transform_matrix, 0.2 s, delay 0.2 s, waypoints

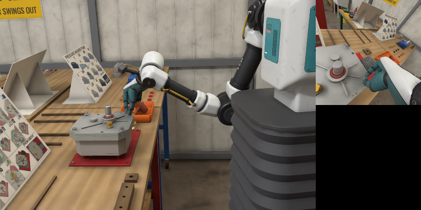R 457 -355 1018, 20 9 -97, 39 -92 0, 1, tips 16 36 124, 17 58 126, 7 45 63, -10 42 56, -22 42 51. Base. Camera 444 833 1442, -8 -94 -32, -99 10 -4
matrix: 0.896 0.393 0.205 0.457 0.383 -0.919 0.090 -0.355 0.223 -0.002 -0.975 1.018; gripper: 0.001; thumb: 0.016 0.036 0.124; index: 0.017 0.058 0.126; middle: 0.007 0.045 0.063; ring: -0.010 0.042 0.056; little: -0.022 0.042 0.051
base: 0.000 0.000 0.000

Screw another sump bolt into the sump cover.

matrix: 0.954 -0.066 0.292 0.458 -0.062 -0.998 -0.023 -0.355 0.292 0.004 -0.956 1.019; gripper: 0.000; thumb: 0.018 0.052 0.119; index: 0.019 0.041 0.119; ring: -0.011 0.042 0.056
